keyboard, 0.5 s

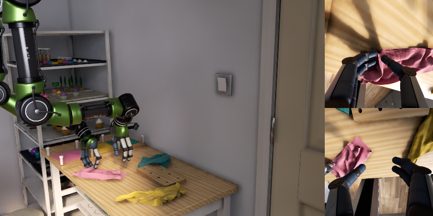R -184 475 1272, 0 100 0, 60 0 -80, 60, tips 0 -39 146, 12 38 146, -12 37 147. L -344 580 1424, 12 99 -7, 89 -14 -44, 9, tips 0 13 146, 12 -12 147, -12 -14 147. Base. Camera 1383, -1 21 98, 100 3 0

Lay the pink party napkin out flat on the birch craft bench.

L> x9 thumb 0 -9 0 index 0 8 0 middle 0 9 0
